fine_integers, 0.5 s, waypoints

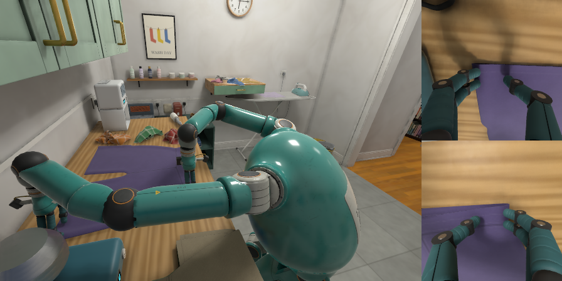R 373 134 908, 0 0 -100, -69 73 0, 40, tips 0 -29 146, 12 28 147, -12 28 147. L 604 518 905, 0 0 -100, 69 -73 0, 40, tips 0 29 146, 12 -28 147, -12 -28 147. Base. Camera -7 660 1433, 42 -79 -44, -87 -48 3
37331,13417,90795,11579,-29193,-65,3956,0,-2884,14570,1151,2782,14669,-1151,2782,14669,60380,51787,90511,-29177,-11629,-34,3959,0,2915,14564,1152,-2754,14681,-1151,-2754,14681,0,0,0

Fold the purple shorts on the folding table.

37335,13417,90326,11708,-29161,60,3971,0,-2880,14576,1151,2774,14662,-1152,2774,14662,60375,51797,90037,-29175,-11627,-25,3962,0,2896,14601,1152,-2791,14698,-1152,-2791,14698,-3,15,-2
